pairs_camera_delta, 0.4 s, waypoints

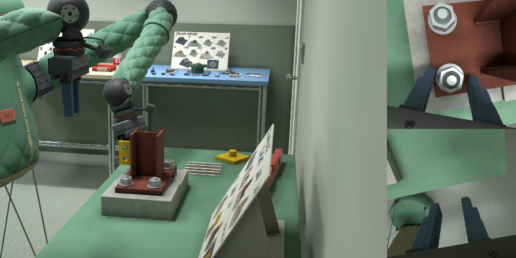R -267 -43 1249, -2 97 25, -15 24 -96, 28. L -160 88 1710, 32 95 5, -48 20 -85, 44. Camera 602, 2 -97 -24

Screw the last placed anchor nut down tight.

R: position x=+0 y=+0 z=+0 | L: position x=+0 y=+1 z=+1 rotation rx=+0.2 ry=-2.2 rz=-0.5
